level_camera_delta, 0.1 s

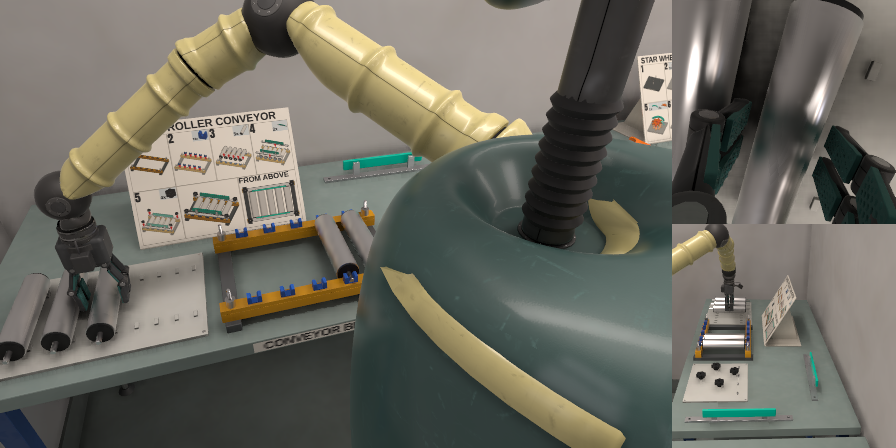R -481 621 672, 0 100 0, 96 0 28, 66. Base. Camera 659, -1 56 83, 100 2 0

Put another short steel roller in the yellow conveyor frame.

R501506500500500500460 B500500500
